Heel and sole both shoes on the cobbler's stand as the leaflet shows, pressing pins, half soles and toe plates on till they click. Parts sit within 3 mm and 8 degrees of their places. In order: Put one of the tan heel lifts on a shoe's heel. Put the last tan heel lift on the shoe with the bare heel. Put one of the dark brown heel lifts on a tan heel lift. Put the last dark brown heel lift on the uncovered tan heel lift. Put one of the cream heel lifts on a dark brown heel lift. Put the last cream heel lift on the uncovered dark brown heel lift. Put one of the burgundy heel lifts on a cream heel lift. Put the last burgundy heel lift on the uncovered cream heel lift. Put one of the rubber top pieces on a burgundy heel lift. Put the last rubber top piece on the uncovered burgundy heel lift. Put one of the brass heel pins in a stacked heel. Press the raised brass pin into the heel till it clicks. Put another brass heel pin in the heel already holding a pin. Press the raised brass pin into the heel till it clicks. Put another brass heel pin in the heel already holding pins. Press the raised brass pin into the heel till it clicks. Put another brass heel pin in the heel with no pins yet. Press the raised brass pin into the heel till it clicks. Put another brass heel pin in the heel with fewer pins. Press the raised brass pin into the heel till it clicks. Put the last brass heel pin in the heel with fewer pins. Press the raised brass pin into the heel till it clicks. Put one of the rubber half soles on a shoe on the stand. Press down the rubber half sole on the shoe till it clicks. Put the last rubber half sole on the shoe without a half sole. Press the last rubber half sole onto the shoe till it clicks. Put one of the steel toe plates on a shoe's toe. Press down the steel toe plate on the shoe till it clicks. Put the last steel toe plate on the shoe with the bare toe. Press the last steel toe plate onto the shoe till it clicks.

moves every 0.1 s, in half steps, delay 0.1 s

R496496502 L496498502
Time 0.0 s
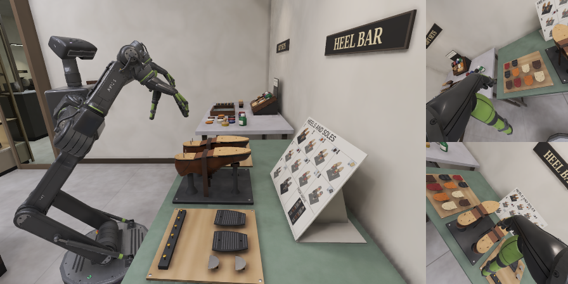C519 R459541450500600500595500530096t515488623i521606624m504606625r487607622l472604602e396547410 L433526554500600500405500469096t515512623i521394624m504394625r487393622l472396602e385503616

hold
Li501500500r500511501l500502501
R499498502 Li502500500m501500500r500542494l502524507
Li502500500m502500500r502563467l506554496
Lr503549448l507560468
Ll505537455
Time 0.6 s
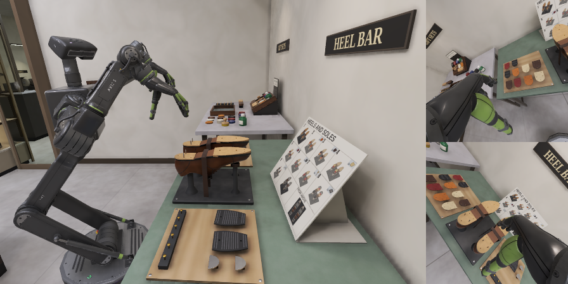C519 R459541450500600500595501530096t515488623i521606624m504606625r487607622l472604602e396547410 L433526554500600500405500469096t515512623i523395624m505394625r489451601l476440605e385503616

Ll501510466
hold
Lr500500498l500498495
Lr500499496l501499497 B502499496
B508496487
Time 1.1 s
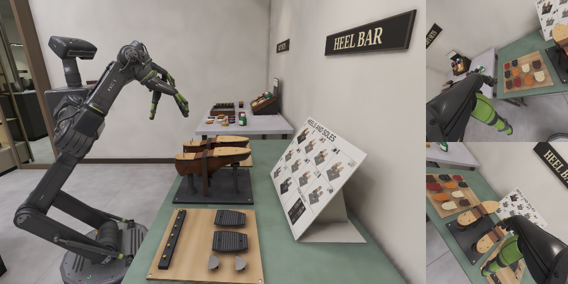C519 R459541450500600500595501530096t515488623i521606624m504606625r487607622l472604602e396547410 L433526554500600500405500469096t515512623i523394624m506394625r490460569l478461561e385503616

Lr500500498l500500499 B515492474
Lr500500499 B522488461
B529484449
B535480440
B538478433
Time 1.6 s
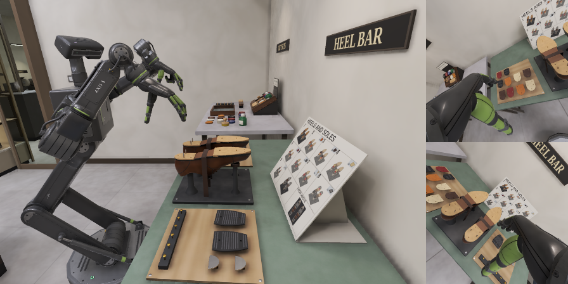C519 R460541427500600500599500515096t515488623i521606624m504606625r487607622l472604602e391547398 L451526534500600500401500485096t515512623i523394624m506394625r490460566l479461560e414503602

B541476427
B542475424
B542475424
B541476427
B539477432
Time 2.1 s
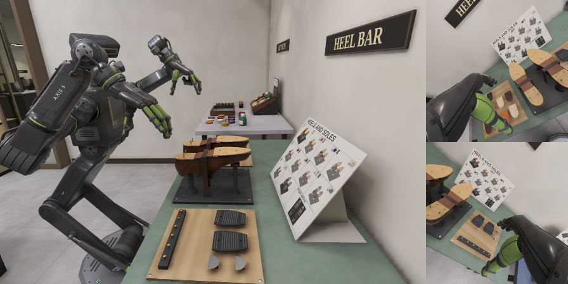C519 R454541391499600500599501489096t515488623i521606624m504606625r487607622l472604602e380547382 L472527496500600501401500510096t515512623i523394624m506394625r490460566l479461560e449503576

B535479438
B529483447
B523487458
B517491470
B510495484
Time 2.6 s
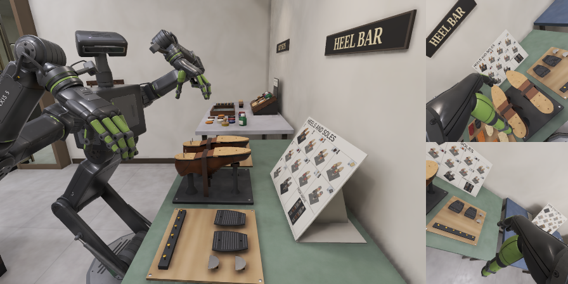C519 R441541362500600500595500469096t515488623i521606624m504606625r487607622l472604602e365547368 L481526462500600501405500531096t515512623i523394624m506394625r490460566l479461560e478503541

hold
hold
hold
hold
hold
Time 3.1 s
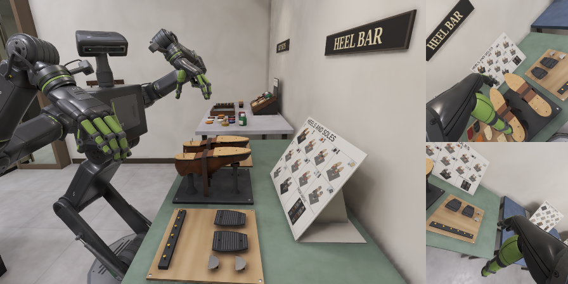C519 R440541362500600500595500468096t515488623i521606624m504606625r487607622l472604602e365547367 L481526462500600500405500532096t515512623i523394624m506394625r490460566l479461560e479503540

L501500498
hold
hold
hold
hold
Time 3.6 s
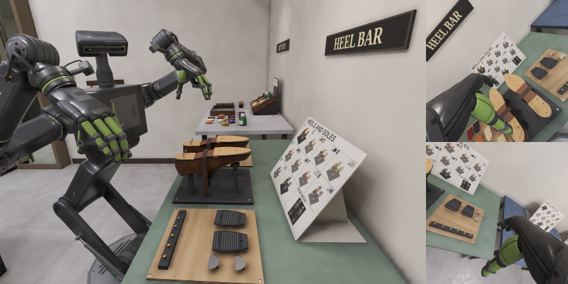C519 R440541362499600500595500468096t515488623i521606624m504606625r487607622l472604602e365547367 L481527461500600500405500532096t515512623i523394624m506394625r490460566l479461560e479503539

L499480504t500490501i500514501m500511500e490480502
L499466507500502500500t500488501i500515501m500512500e481462510
L499468520500508500500t500486501i500512500m500512500e484464528
L501478537500514500500t500493500m500505500e492478548
L504486564500524500500t500495500i501503500m500505500e503500575
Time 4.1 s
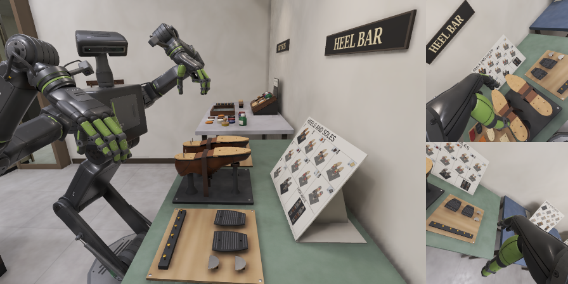C519 R440541361500600500595500468096t515488623i521606624m504606625r487607622l472604602e365547367 L481521463500600501407500536075t515498624i523410625m506407625r490460566l479461560e477497543

L505492585498532499500t500496500m500505500
L504496595497536500500t500491500i500505500r500500499l500500499
L504496595499536502500t500498500i500501500r499500500l501500500
L504494595500536500500t500501500r499500500
L503494593500538500500r500500501
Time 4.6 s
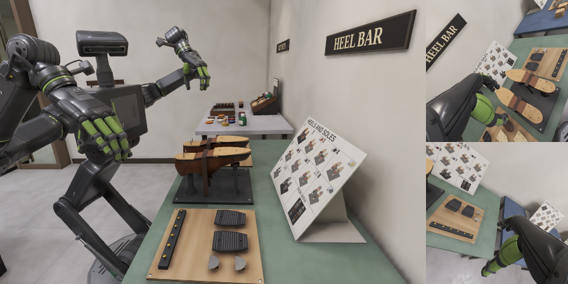C519 R440541362499600500595500468096t515488623i521606624m504606625r487607622l472604602e365547367 L483520486501600499422501562063t515491624i524414625m506412625r490460566l479461559e478504568

L503502593500538500500
L504514592500538500500
L503538583502536501500
L501562571502532501500r500500499
L501582558500528500500
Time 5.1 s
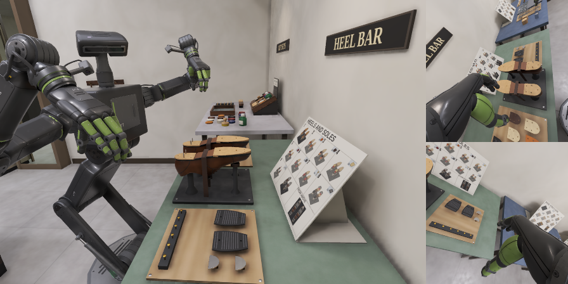C519 R440541362500600500595500468096t515488623i521606624m504606625r487607622l472604602e365547367 L483525509500600499448501585065t515493624i524413625m506412625r490460567l479461560e473519592

L502592548500526500500
L498598543500524500500
L499598541500522500500
L499598541500522500500
L501596543500522500500
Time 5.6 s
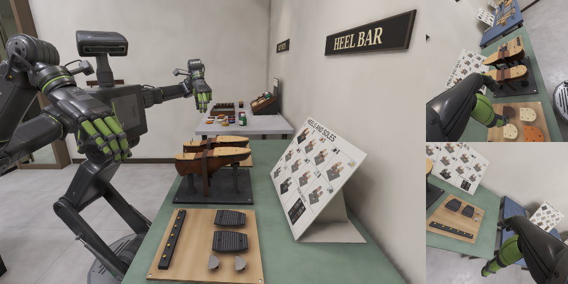C519 R440541362499600500595500468096t515488623i521606624m504606625r487607622l472604602e365547367 L483554522500600499471501596066t515494624i524413625m506412625r490460566l479461560e457537613

L501596543500524500500
L502596541500524500500
L502598541498522499500
L501598543498522499500
L501600545500524500500
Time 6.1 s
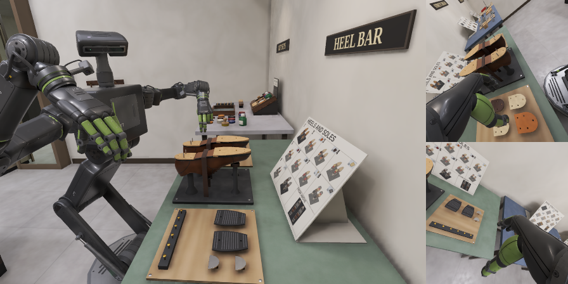C519 R440541362500600500595500468096t515488623i521606624m504606625r487607622l472604602e365547367 L484581534500600498492502600066t515494624i524413625m506412625r490460566l479461560e443539621

L503598544500524500500
L503592537498520499500
L503582531500516497500
L502566520501510498500
L499548507500506500500
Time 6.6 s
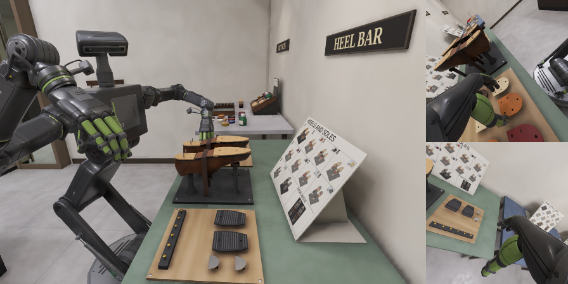C519 R440541362500600500595500468096t515488623i521606624m504606625r487607622l472604602e365547367 L484603542500600498508502600066t515494624i524413625m506412625r490460566l479461560e441540622

L499530502
L499518502
L500508500
hold
hold
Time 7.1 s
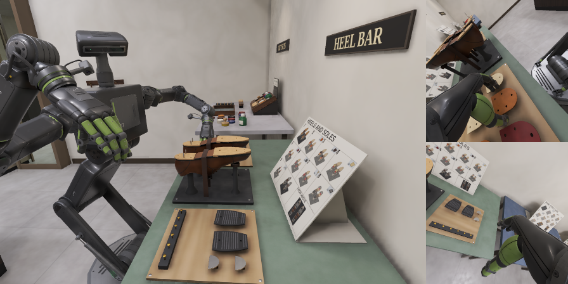C519 R440541362499600500595500468096t515488623i521606624m504606625r487607622l472604602e365547367 L484610543500600498510502599066t515494624i524413625m506412625r490460566l479461560e442542621

L499498502
hold
hold
hold
L499498502
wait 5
L503504500
L506512499
L503516500500498500500
L500514500
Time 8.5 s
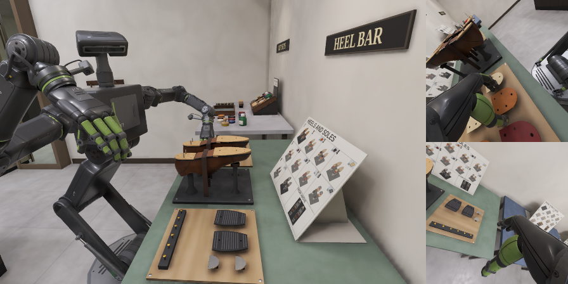C519 R440541362500600500595500468096t515488623i521606624m504606625r487607622l472604602e365547367 L485611543500600498510502600066t515494624i524413625m506412625r490460566l479461560e443543621

L500510500
L500508500
hold
hold
hold
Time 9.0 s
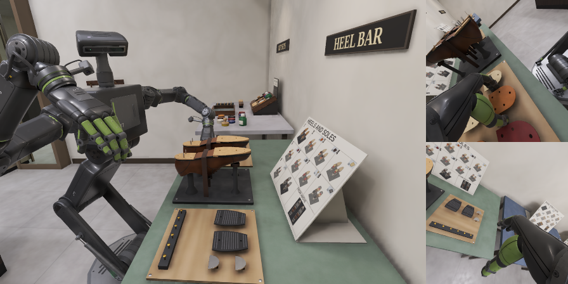C519 R440541362499600500595500468096t515488623i521606624m504606625r487607622l472604602e365547367 L485614542500600498509502600066t515494624i524413625m506413625r490460566l479461560e444544620

Lt500489500i500511500m500511500
Lt500496500i500502500m500502500l500500499
Lt500497500i500503500m500503500l499500500
Lt500499500i500501500m500502500
Lt500495500i499504500m500505500r500500498l500500498
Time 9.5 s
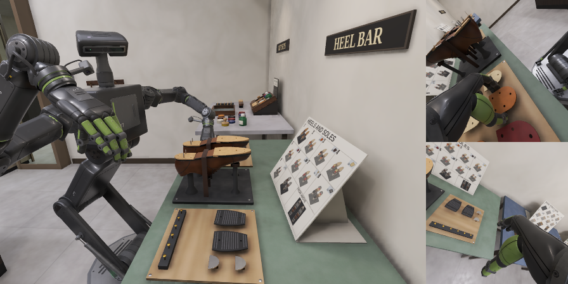C519 R440541362499600500595500468096t515488623i521606624m504606625r487607622l472604602e365547367 L485614542500600498509502600057t515489625i524417625m506417626r490460566l479461559e444544620

Lr500500497
Lt500494499m500503499r500500497l501499497
Lr500500497l501499497
Lr500500497
Lt500494500i500503500r500499498l500500498
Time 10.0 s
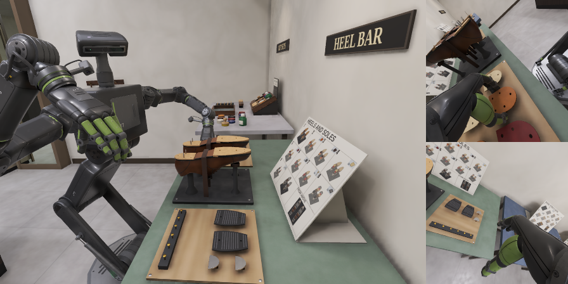C519 R440541362499600500595500468096t515488623i521606624m504606625r487607622l472604602e365547367 L485614542500600498509502600055t515489624i523419626m506419625r490460562l479460556e444544620

hold
L499488502
L498468499r500499499l500499499
L497446487
L496428471
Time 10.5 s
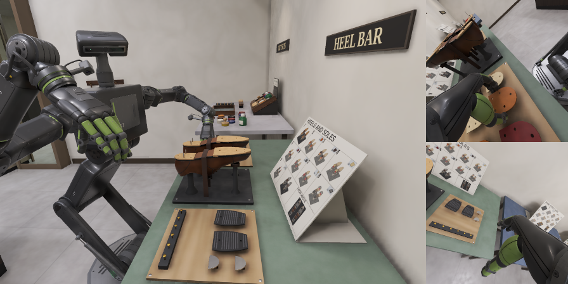C519 R440541362499600500595500468096t515488623i521606624m504606625r487607622l472604602e365547367 L485610542500600498509502600055t515489624i523419626m506419625r490459560l478459554e443543621

L493418452
L492416438e534500484
L489418431
L491418430
L491418430
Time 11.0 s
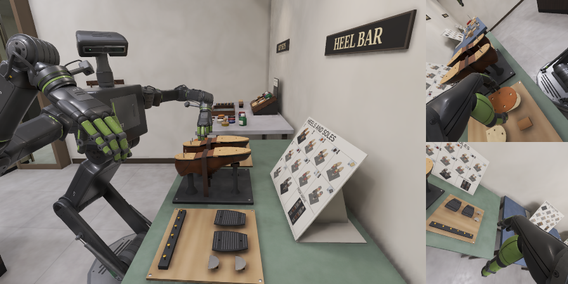C519 R440541362499600500595501468096t515488623i521606624m504606625r487607622l472604602e365547367 L483586525500600498509502600055t515489624i523419626m506419625r490458559l478459553e452543616

L491418430
L489426423
L486438413e573486428
L487456406
L487474400
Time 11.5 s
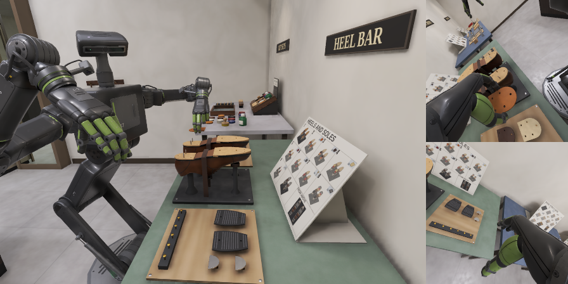C519 R440541362499600500595500468096t515488623i521606624m504606625r487607622l472604602e365547367 L480568502500600498509502600055t515489624i523419626m506419625r490458559l478459553e471541598

L485490396497500500500
L485496393
L485500393
L483500395e536488400
L485498396
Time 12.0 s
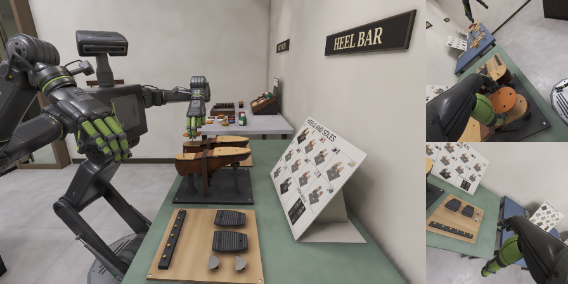C519 R440541361499600500595501468096t515488623i521606624m504606625r487607622l472604602e365547367 L477567476499600498509502600055t515489624i523419626m506419625r490458559l478459553e483541577

L485498396
L484498403
L486500413
L491504435
L495512462
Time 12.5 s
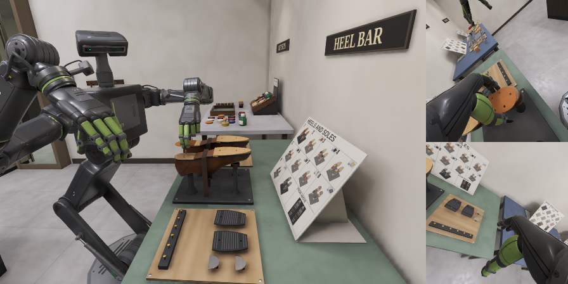C519 R440541361499600500595501468096t515488623i521606624m504606625r487607622l472604602e365547367 L473567449499600498509502600055t515489624i523419626m506419625r490458559l478459553e488538550

L497518485
L498518496
L499512502
hold
hold
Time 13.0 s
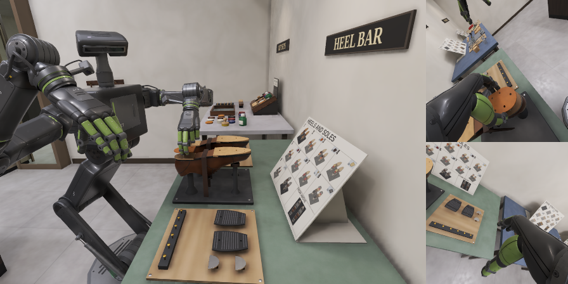C519 R440541362499600500595501468096t515488623i521606624m504606625r487607622l472604602e365547367 L473571445500600497509503600055t515489624i523419626m506419625r490458559l478459553e488540544

hold
hold
hold
L499498504
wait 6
L498500506501500506500
L499502507501500508500
L499506507501500506500
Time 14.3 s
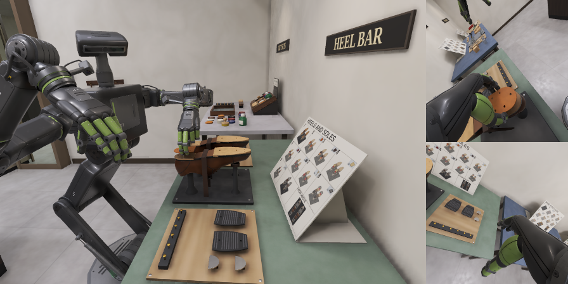C519 R440541361499600500595500468096t515488623i521606624m504606625r487607622l472604602e365547367 L473572446497600498509503600055t515489624i523419626m506419625r490458559l478459553e488541545

L499508504
L499514502e500502500
L499518502
L499516504
L499510504
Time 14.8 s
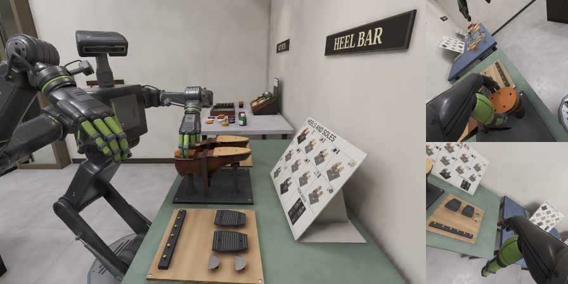C519 R440541361499600500595501468096t515488623i521606624m504606625r487607622l472604602e365547367 L473576446496600498509503600055t515489624i523419626m506419625r490458559l478459553e488543546

hold
hold
hold
Lt500497500i500502500m500501500
L497500503t500501500i500501500m500501500
Lt500502500i500498500m500498500
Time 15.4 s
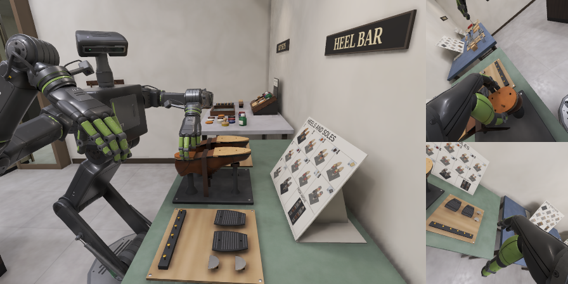C519 R440541361499600500595501468096t515488623i521606624m504606625r487607622l472604602e365547367 L473577446496600498509503600055t515488624i523419626m506418625r490458559l478459553e488543546

Lt500504500i500496500m500496500
Lt500504500i500495500m500495500
Lr500500501l500500501
Lr500501503l501502503
Lr500502503
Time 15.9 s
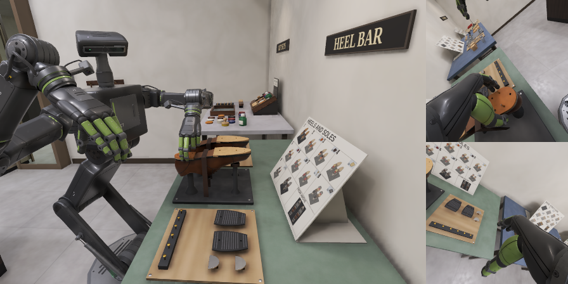C519 R440541362499600500595500468096t515488623i521606624m504606625r487607622l472604602e365547367 L473577446496600498509503600065t515493624i524413626m506413625r490458560l478459554e488543546

Lr500502503l500501504
L499496502r500500502
L500484503r500500502l500500502
L499468504r500500502
L501458514l501500501
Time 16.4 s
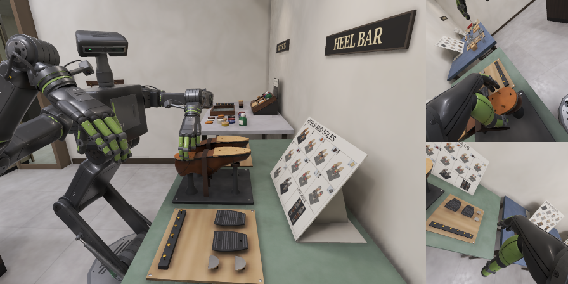C519 R440541361499600500595501468096t515488623i521606624m504606625r487607622l472604602e365547367 L473575446496600498509503600065t515494624i524413626m506413625r490460564l478461559e488542546

L505460528
L515470551
L524486577500498500500
L532494597e493502590
L534496603
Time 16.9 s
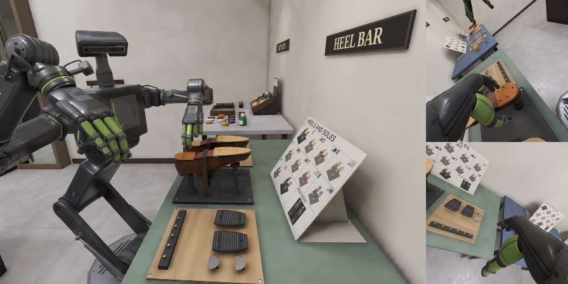C519 R440541361499600500595501468096t515488623i521606624m504606625r487607622l472604602e365547367 L477568459496600498508503600066t515494624i524413626m506413625r490460565l479461559e487540561

L534494603501498498500
L532496602
L534496603
L535496602500500500500
L535498602501498498500e458498582
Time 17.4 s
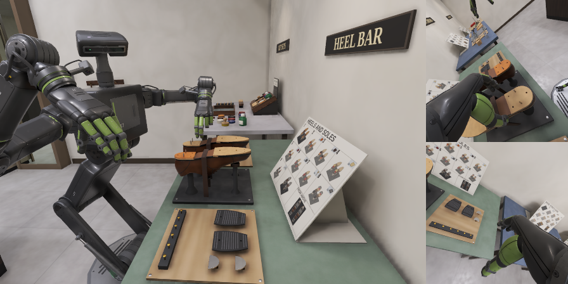C519 R440541362500600500595500468096t515488623i521606624m504606625r487607622l472604602e365547367 L485567484497600498507503600066t515494624i524413626m506413625r490460565l479461559e481542581

L534504603501498498500e453496578
L532514602
L532526599500498500500
L530540595501498498500
L529550590501498498500
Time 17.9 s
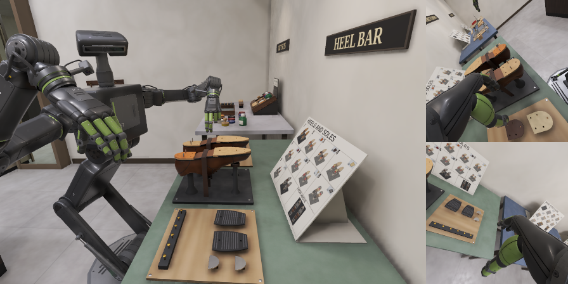C519 R440541362500600500595500468096t515488623i521606624m504606625r487607622l472604602e365547367 L494570512498600497505503600066t515494624i524413626m506413625r490460565l479461559e468543602

L529556587
L528556586
L528556586501498498500
L529556587
L529556587501498498500
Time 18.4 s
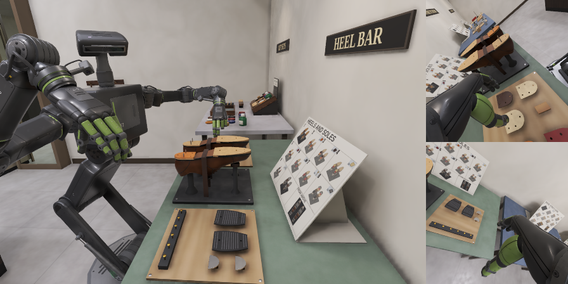C519 R440541362499600500595500468096t515488623i521606624m504606625r487607622l472604602e365547367 L503585535499600498504502600066t515494624i524413626m506413625r490460565l479461559e455544613

L529556587
L527556583
L522554573500498497500
L515550554
L507544529
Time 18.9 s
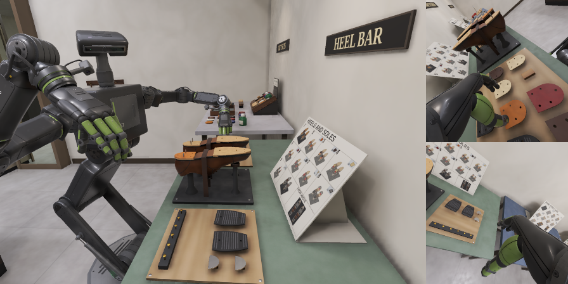C519 R440541362499600500595500468096t515488623i521606624m504606625r487607622l472604602e365547367 L511602559500600498502502600066t515494624i524413626m506413625r490460565l479461559e449545617

L502534510
L500524503
L499514502
hold
hold
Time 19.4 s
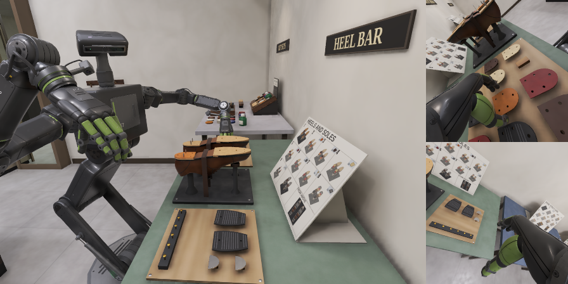C519 R440541362499600500595501468096t515488623i521606624m504606625r487607622l472604602e365547367 L511610562500600498502502600066t515494624i524413626m506413625r490460565l479461559e449547617

hold
hold
hold
L500498497
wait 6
L497504500
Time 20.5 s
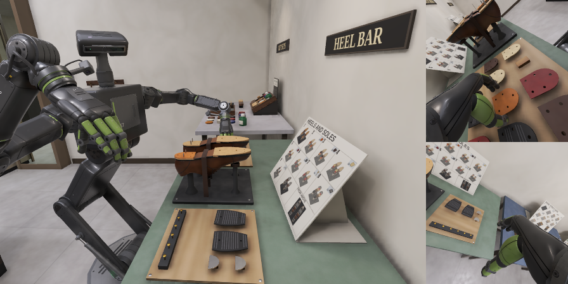C519 R440541362499600500595500468096t515488623i521606624m504606625r487607622l472604602e365547367 L511610561501600498502502600066t515494624i524413626m506413625r490460565l479461559e450547617

L497510500
L497514500
L499514502
L500510500e504496498
L498506499
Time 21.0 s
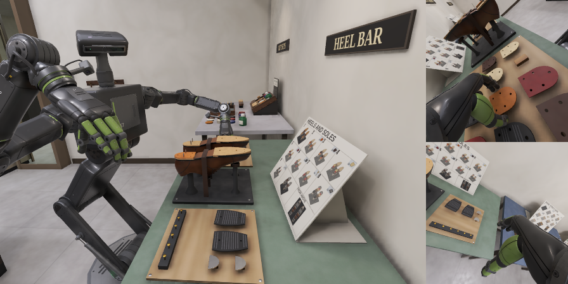C519 R440541362499600500595500468096t515488623i521606624m504606625r487607622l472604602e365547367 L511613561500600498502502600066t515494624i524413626m506413625r490460565l479461559e450548616

hold
hold
hold
Lt500489500i500510500m500511500
hold
Lt500498500i500499500m500501500
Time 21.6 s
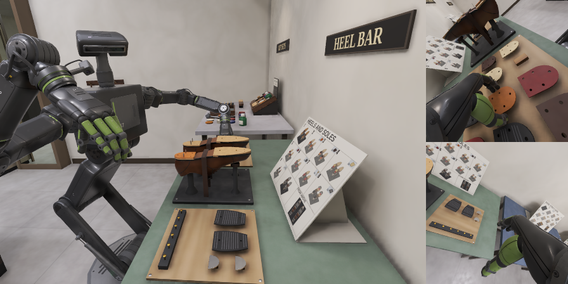C519 R440541362499600500595500468096t515488623i521606624m504606625r487607622l472604602e365547367 L511614561501600498502502600055t515489625i524418626m506418626r490460565l479461559e450547616

Lt501495499i500499499m500500499r500499498l500500498
Lr500500497
Lt500494500i500503500m500504500l500500497
Li500504500m500505500r500500497
Ll500500498
Lt500494500r500499498l500499498
